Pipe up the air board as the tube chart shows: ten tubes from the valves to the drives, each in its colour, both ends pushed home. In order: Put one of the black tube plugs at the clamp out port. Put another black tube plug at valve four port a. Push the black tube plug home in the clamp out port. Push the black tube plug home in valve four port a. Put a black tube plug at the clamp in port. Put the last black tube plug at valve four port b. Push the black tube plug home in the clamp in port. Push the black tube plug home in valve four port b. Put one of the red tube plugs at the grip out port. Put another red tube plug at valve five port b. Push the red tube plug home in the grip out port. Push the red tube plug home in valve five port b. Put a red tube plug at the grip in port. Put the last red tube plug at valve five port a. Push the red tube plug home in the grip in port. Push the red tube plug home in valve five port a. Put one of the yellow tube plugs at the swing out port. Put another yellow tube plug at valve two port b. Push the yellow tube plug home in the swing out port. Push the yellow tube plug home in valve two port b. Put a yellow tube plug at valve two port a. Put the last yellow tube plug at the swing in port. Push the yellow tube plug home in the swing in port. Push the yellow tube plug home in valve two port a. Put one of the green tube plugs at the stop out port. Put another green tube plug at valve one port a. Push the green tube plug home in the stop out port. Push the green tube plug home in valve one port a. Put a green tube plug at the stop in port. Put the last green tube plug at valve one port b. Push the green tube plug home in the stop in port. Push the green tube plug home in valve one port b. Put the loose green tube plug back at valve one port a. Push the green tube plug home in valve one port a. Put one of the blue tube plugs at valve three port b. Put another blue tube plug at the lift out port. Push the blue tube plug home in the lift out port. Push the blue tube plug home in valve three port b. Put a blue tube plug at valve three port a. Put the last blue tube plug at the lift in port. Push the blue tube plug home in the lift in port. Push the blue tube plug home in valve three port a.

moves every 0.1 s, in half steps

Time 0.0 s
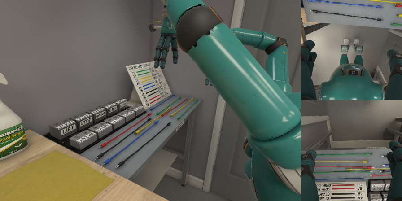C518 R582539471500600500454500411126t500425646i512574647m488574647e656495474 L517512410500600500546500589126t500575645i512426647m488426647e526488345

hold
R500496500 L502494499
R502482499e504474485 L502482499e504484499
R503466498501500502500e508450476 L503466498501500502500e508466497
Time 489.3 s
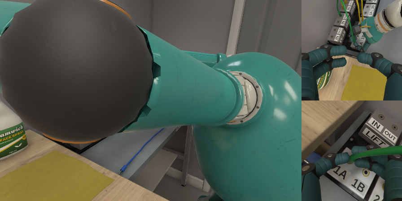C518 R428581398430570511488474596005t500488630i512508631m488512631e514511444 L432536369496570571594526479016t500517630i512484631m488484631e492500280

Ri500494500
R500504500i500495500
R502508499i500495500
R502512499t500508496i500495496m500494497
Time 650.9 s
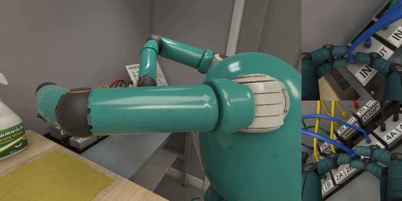C518 R462566433439559553579541545000t500492629i512512631m488502629e505498467 L401577414466570562594527522009t500514630i512488631m488488631e471527323

Lt500496500i500506500m500506500
L500500500t500502500i500506500m500506500
Li500506499m500500499
Li500506499
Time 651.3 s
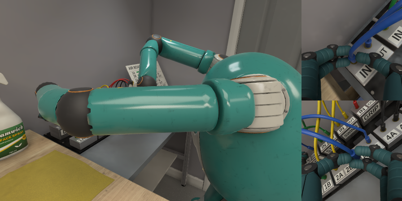C518 R462566433439559553579541545000t500492629i512512631m488502629e505498467 L401577414465570562594527522006t500515630i512493631m488490631e471527323

Li500506499
Li500506500
Lt500495498i500503498m500503499
Lt500487493i500507494m500510495
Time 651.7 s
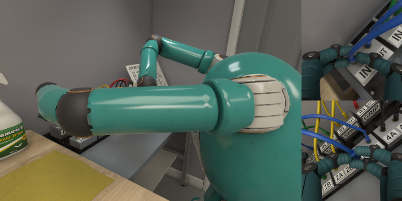C518 R462566433439559553579541545000t500492629i512512631m488502629e505498467 L401577414466570562594526522002t500513629i512498631m488490630e471527324

Lt500481488i500512490m500515492
Lt500482487i500512490m500517490
Lt500483488i500509494m500517491
Lt500487491i500506497m500515493
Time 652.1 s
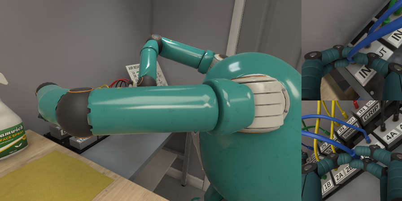C518 R462566433439559553579541545000t500492629i512512631m488502629e505498467 L401577414466570562594526522000t500511629i512502627m488489631e471527323

Lt500490494i500503499m500512495
Lt500491495m500511495
hold
L500502500
L500506500
L500512500
L500518500t500490493m500512494
